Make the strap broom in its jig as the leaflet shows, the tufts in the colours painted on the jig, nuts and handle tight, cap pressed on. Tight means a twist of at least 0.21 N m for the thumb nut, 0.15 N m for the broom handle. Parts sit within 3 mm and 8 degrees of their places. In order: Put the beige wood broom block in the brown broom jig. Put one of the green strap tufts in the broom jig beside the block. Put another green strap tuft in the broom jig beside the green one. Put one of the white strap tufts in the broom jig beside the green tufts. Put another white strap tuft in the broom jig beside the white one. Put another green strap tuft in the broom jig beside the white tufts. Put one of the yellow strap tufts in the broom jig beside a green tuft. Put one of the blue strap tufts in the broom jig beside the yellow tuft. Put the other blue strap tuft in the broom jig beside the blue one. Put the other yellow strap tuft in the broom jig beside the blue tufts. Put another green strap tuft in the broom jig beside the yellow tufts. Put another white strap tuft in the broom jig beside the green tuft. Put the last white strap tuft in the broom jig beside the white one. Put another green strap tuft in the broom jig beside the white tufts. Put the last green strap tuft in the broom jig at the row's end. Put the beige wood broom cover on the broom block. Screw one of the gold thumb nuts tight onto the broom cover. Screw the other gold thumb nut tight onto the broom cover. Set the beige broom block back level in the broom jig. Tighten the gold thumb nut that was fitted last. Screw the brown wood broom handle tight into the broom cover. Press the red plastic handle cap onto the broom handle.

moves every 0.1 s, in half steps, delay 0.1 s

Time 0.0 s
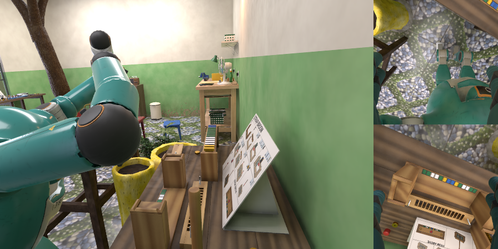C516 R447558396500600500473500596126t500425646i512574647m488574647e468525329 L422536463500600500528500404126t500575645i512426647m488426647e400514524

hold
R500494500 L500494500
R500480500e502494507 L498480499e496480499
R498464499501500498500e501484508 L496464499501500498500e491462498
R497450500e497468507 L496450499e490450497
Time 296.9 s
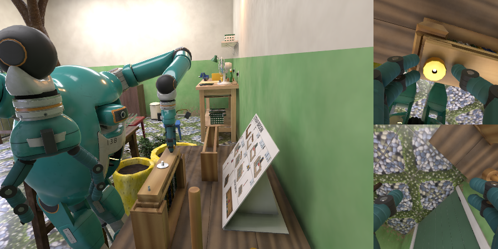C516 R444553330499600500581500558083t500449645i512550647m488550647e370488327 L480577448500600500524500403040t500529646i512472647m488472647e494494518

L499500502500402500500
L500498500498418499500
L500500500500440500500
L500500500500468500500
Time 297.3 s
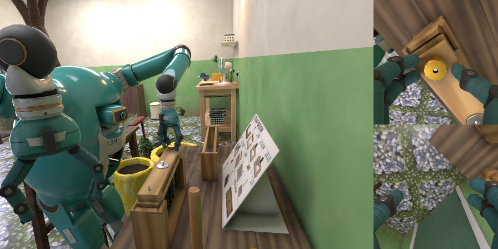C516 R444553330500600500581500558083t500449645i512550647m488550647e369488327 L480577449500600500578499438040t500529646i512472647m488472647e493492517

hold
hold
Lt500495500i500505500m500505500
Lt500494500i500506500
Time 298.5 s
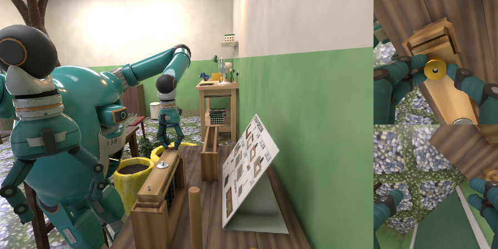C516 R444553330500600500581500558083t500449645i512550647m488550647e370489327 L480577449500600500583500445023t500522646i512481648m488482647e493492517

Lt500481494i500511496
Lt500484494
L499500502m500510496
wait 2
L499500502500510500500t500482493i500514495m500512496
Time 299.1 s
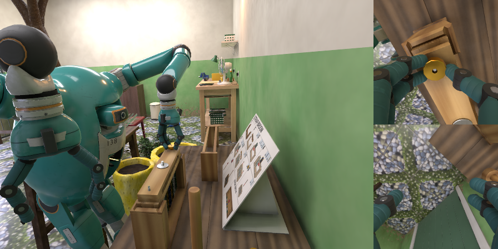C516 R444553330500600500581500558083t500449645i512550647m488550647e370489327 L480577449500600500583500445020t500520645i512482647m488482646e493492517

L499500502500524500500t500480492i500515494m500513495e498496499
L499500502500538500500t500479491i500516494m500514495
L499500502500548500500
L499500502500554500500
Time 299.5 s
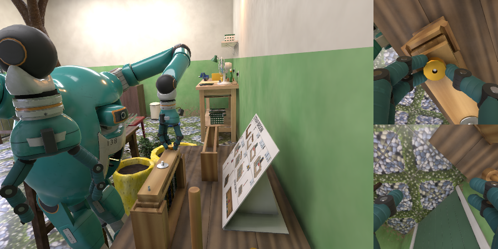C516 R444553330500600500581500558083t500449645i512550647m488550647e369488327 L480577449500600500574499432020t500519645i512482647m488483646e493492517

L499500502500554500500
L499500502500554500500
L499500502500552500500
L500500500500544500500
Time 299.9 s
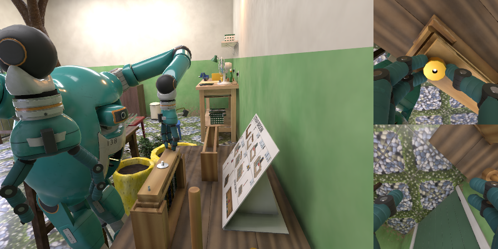C516 R444553330500600500581500558083t500449645i512550647m488550647e370488327 L480577449500600499543499410020t500519645i512482647m488483646e494494518

L500500500500532500500
hold
L500500500501506498500
hold
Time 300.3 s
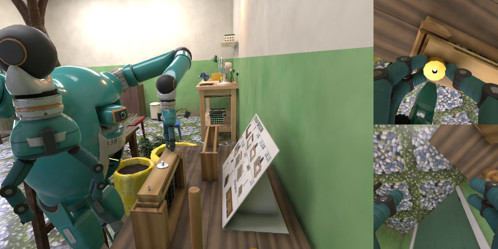C516 R444553330500600500581500558083t500449645i512550647m488550647e370489327 L480577448500600499520499402020t500519645i512482647m488483646e494495518

L500500500500500500500
L500500500500502500500
L500500500500510500500
L500498500500522500500
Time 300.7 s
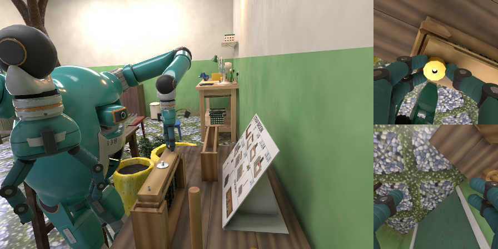C516 R444553330500600500581500558083t500449645i512550647m488550647e370489327 L480577448500600500518500402020t500519645i512482647m488483646e494495518

L500498500500536500500e500498500
L499500502500548500500
L497498500500552500500
L497498500500554500500
